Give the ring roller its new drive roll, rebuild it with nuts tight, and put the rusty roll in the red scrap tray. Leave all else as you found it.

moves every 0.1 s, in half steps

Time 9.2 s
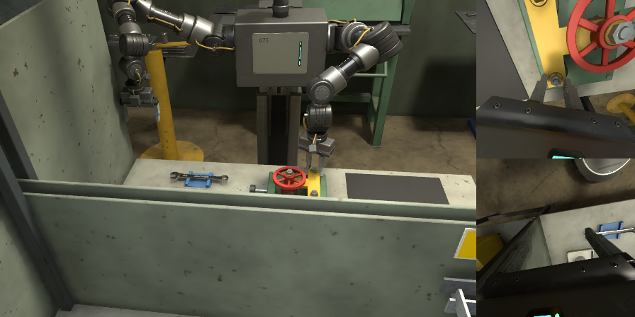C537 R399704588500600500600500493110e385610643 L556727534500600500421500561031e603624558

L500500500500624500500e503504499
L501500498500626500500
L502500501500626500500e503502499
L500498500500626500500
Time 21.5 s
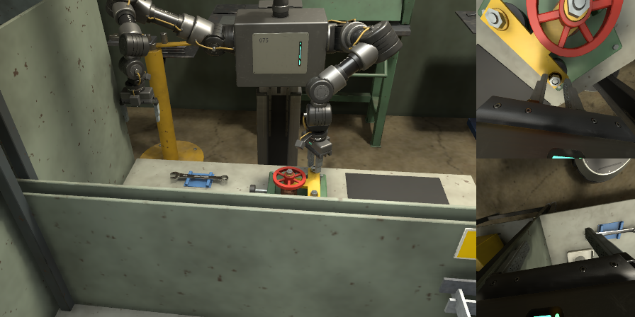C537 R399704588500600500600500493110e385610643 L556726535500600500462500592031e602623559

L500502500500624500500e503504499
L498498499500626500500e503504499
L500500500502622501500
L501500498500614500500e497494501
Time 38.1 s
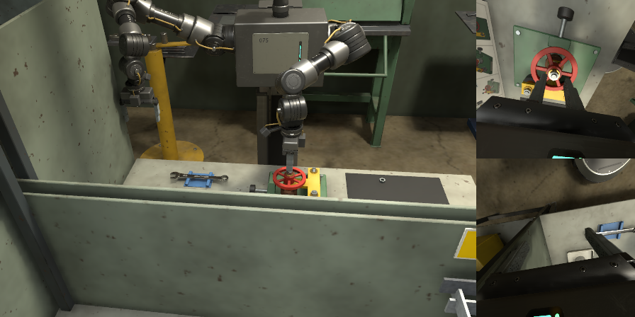C537 R399704588500600500600500493110e385610643 L533713522499600500513500599033e580624560

hold
L501510498
L502520496499498497500
L502526496499496497500
L501522498500496500500
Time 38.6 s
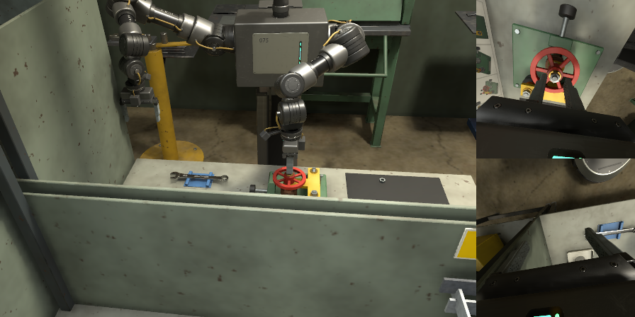C537 R399704588500600500600500493110e385610643 L533716522501600500512500599033e579627559

L501514498
L502510501
L502508501
L500506500
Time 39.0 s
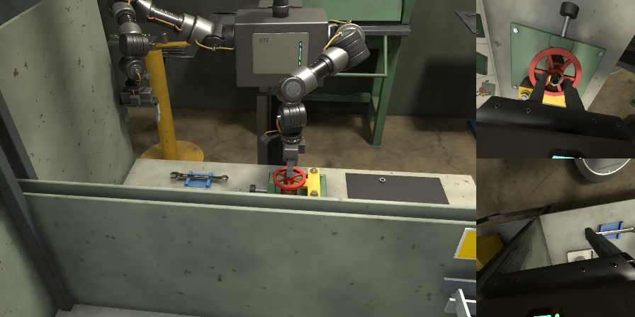C537 R399704588500600500600500493110e385610643 L533719522500600500511500599033e579628559

hold
hold
L500500500500500500467
hold
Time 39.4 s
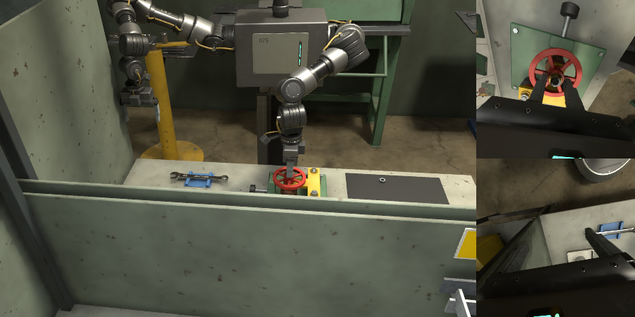C537 R399704588500600500600500493110e385610643 L533719521500600500511500599033e579629559

hold
hold
hold
hold
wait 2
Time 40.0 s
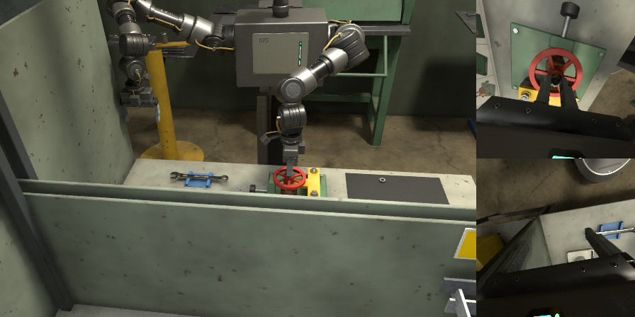C537 R399704588500600500600500493110e385610643 L533719521500600500511500599018e579629559

L502500501500454500500
L502500501500406500500
L502500501500382500500
L499500502500380500500e502512496
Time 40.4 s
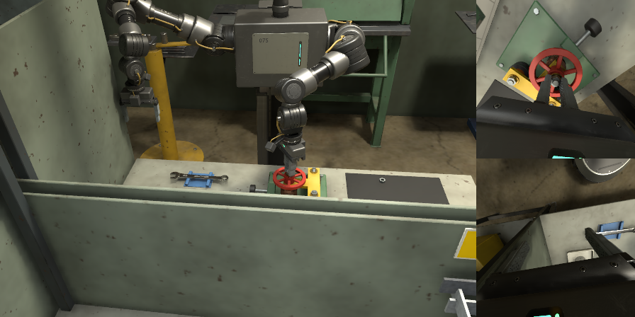C537 R399704588500600500600500493110e385610643 L533719521500600500451500587018e580632558

L499500502500378500500e497500501
L499500502500382500500e497498501
L500500500500382500500e500502500
L500500500500382500500e500500500
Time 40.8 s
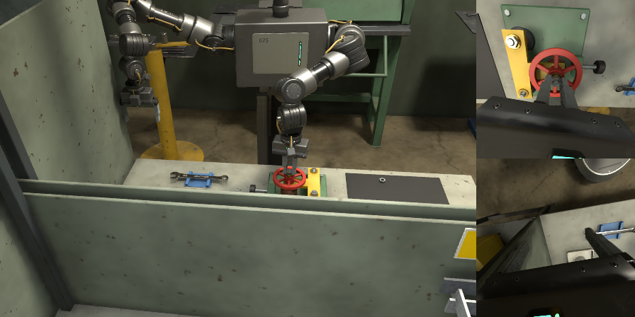C537 R399704588500600500600500493110e385610643 L533719521500600500402500521018e580632558

L500500500500380500500e502498501
L502500501500380500500e500498500
L502500501500380500500e500498500
L503500499500380500500e497496501
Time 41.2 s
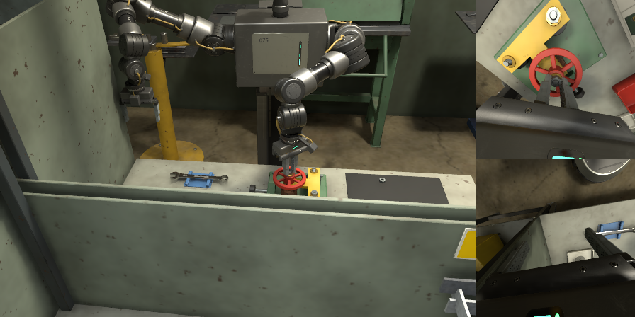C537 R399704588500600500600500493110e385610643 L533719521500600500420500441018e580632558

L503500499500382500500e500500500
L503500499500380500500e501506498
L503500499500378500500e500500500
L503500499500380500500e497496501
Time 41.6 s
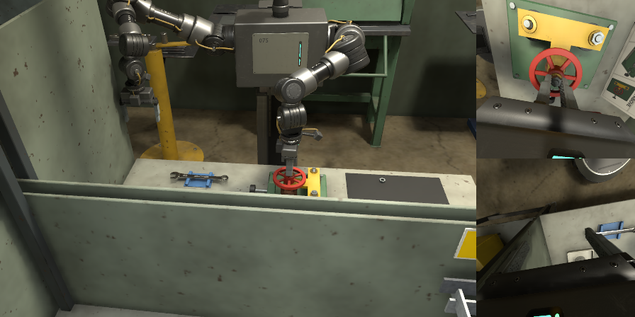C537 R399704588500600500600500493110e385610643 L533719521500600500491500400018e580632558

L503500499500382500500e498502499
L503500499500380500500e498502499
L503500499500380500500e497496501
L502500501500380500500e500498500
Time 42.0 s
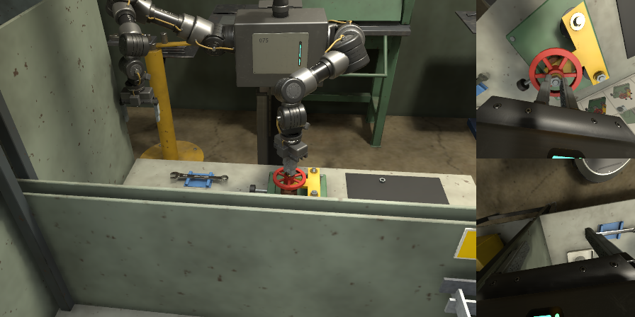C537 R399704588500600500600500493110e385610643 L533719521500600500569500427018e580632558

L502500501500380500500e503502499
L502500501500388500515
L502500501500428500513
L502500501500470500500
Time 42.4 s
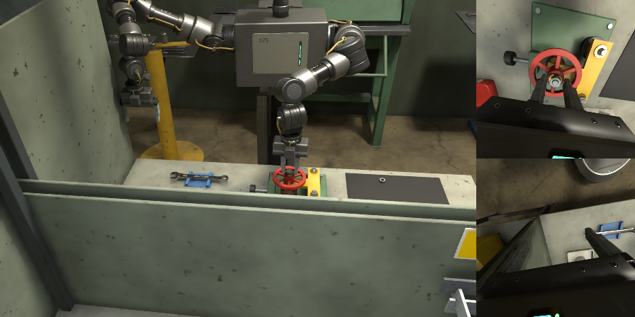C537 R399704588500600500600500493110e385610643 L533719521500600500599500483033e580634557

hold
L500498500500504500500
L500498500500518500500
L499498502500540500500
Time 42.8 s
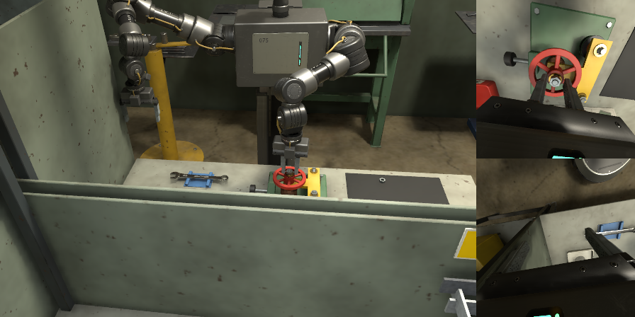C537 R399704588500600500600500493110e385610643 L533719521500600500597500476031e580633557

L499500502500576500500
L500500500500606500500e491472509
L500500500500622500500
L500500500500626500500
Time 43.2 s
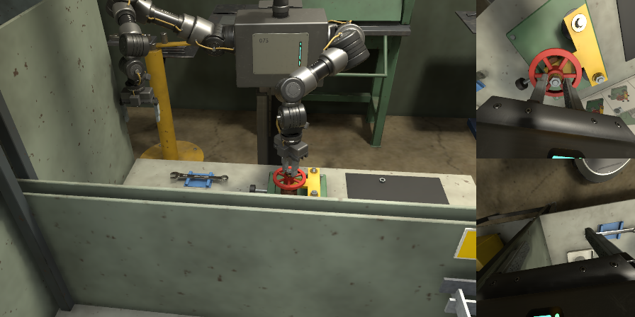C537 R399704588500600500600500493110e385610643 L533719521500600500555500416031e579629559

L500500500500626500500
L500500500500626500500
L502498501500626500500e494488504
L502500501500626500500
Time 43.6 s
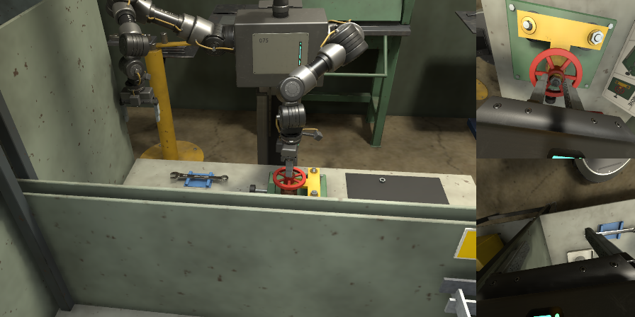C537 R399704588500600500600500493110e385610643 L533719522500600500469500405031e577625560

L500502500500624500500e499496502
L500502500500626500500e498502499
L500500500500624500500e501504498
L500498500500624500500e503502499
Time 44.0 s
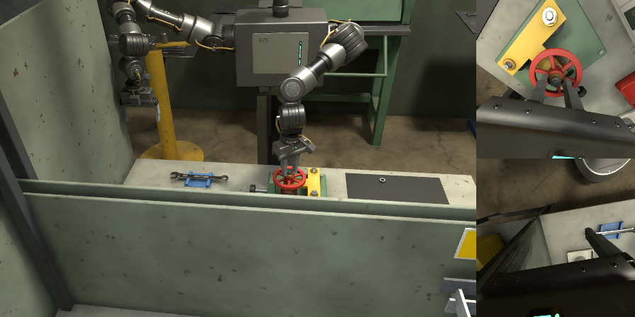C537 R399704588500600500600500493110e385610643 L533719521500600500407500464031e577624560

L500498500500626500500e503502499
L500498500500628500500e503502499
L500500500500626500500
L500502500500626500500e499498502
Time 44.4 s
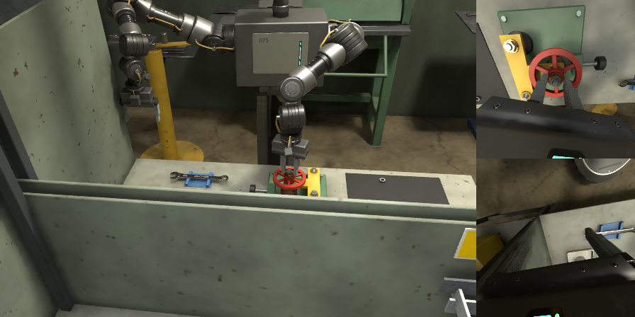C537 R399704588500600500600500493110e385610643 L533719521500600500413500550031e577624560

L502500501500626500500e502498501
L502500501500626500500e505502498
L503498499500626500500e503500499
L500500500500626500500e501504498
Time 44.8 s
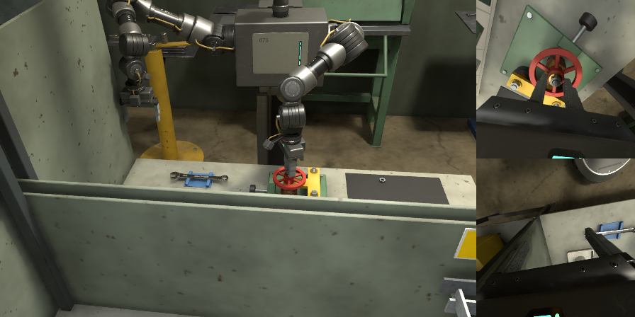C537 R399704588500600500600500493110e385610643 L533719521500600500485500599031e577624560

L500498500500622500500e500500500
L500498500500612500500e497498501
L500500500500592500500
L499502502500570500469e498504499
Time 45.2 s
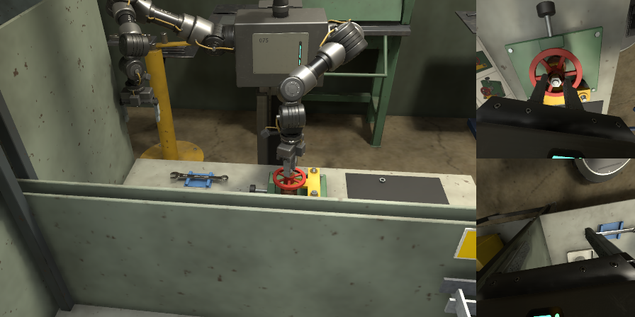C537 R399704588500600500600500493110e385610643 L533719521500600500555500583031e577624561

L500500500500538500500
hold
hold
hold
hold
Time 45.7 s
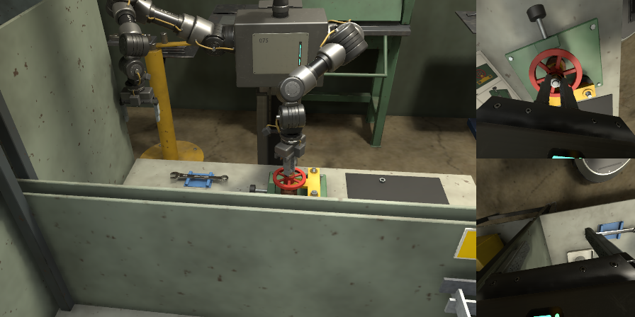C537 R399704588500600500600500493110e385610643 L533719521500600500564500577018e577624560

L502498501500452500500
L502498501500404500500
L502498501500380500500
L503498499500378500500
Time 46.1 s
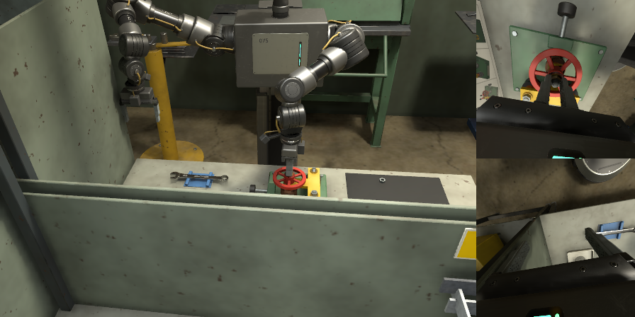C537 R399704588500600500600500493110e385610643 L533719521500600500505500600018e579628559

L502498501500378500500
L502500501500380500500e507518494
L504500502500380500500e506510496
L504500502500380500500e501504498
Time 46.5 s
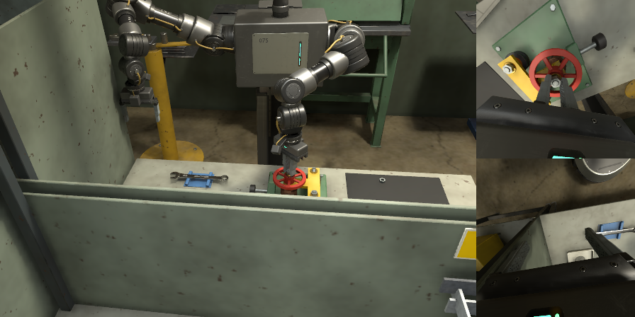C537 R399704588500600500600500493110e385610643 L533719521500600500428500570018e580632558

L502500501500378500500e500500500
L502500501500378500500e502498501
L501500503500380500500e500500500
L501500503500380500500e504500500
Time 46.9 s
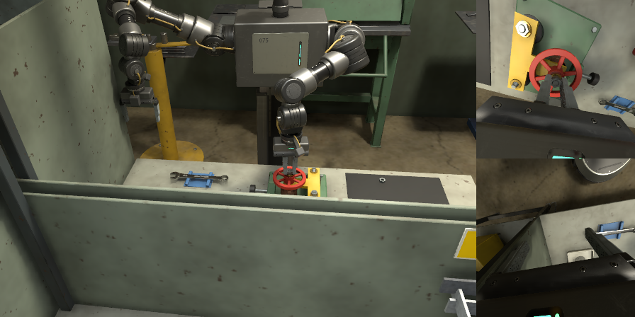C537 R399704588500600500600500493110e385610643 L533719521500600500400500491018e580632558

L501500503500380500500e502496501
L502500501500380500500e497496501
L502500501500378500500e500500500
L502498501500380500500e504500500
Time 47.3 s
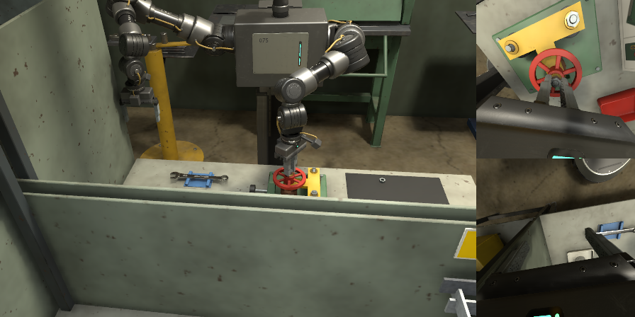C537 R399704588500600500600500493110e385610643 L533719521500600500442500419018e580632558

L502500501500380500500e500498500
L502500501500378500500e500500500
L502500501500380500500e498502499
L502500501500380500500e498502499
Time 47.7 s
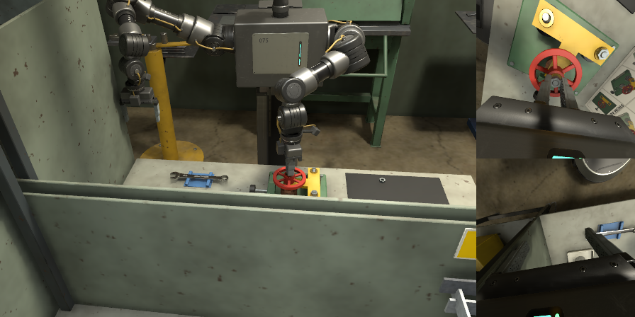C537 R399704588500600500600500493110e385610643 L533719521500600500523500403018e580632558

L500500500500380500500e500500500
L500500500500378500500e498502499
L500500500500378500500e496500500
L500500500500386500514
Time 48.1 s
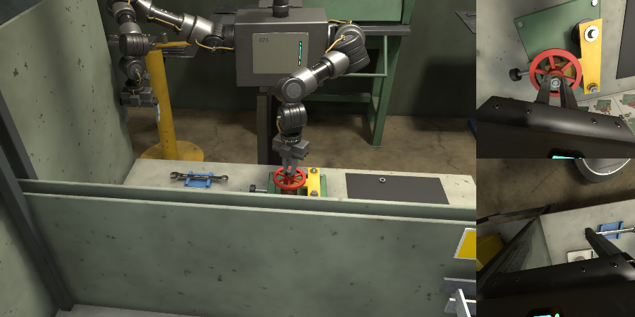C537 R399704588500600500600500493110e385610643 L533719521500600500588500453018e580632558

L500500500500426500513
L501500498500470500500
hold
L500500500500502500500
